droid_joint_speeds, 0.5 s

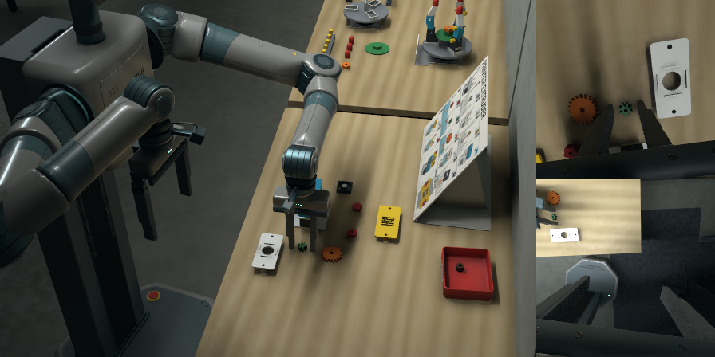R joints 114 63 -83 131 -62 104 -108, 396 -300 363, 0 0 -100, 0 -100 0, 128. L joints 72 20 -90 102 72 -88 3, 538 36 18, 0 0 -100, -98 -19 0, 42. Torso joints 760. Base. Camera 1057 -1227 1333, -34 70 -63, 92 40 -5

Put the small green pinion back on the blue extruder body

[0.00, 0.00, 0.00, 0.00, 0.00, 0.00, 0.00, 0.00, 0.00, 0.00, 0.00, 0.00, 0.00, 0.00, 0.00, 0.92, 0.000, 0.000, 0.000, 0.000]
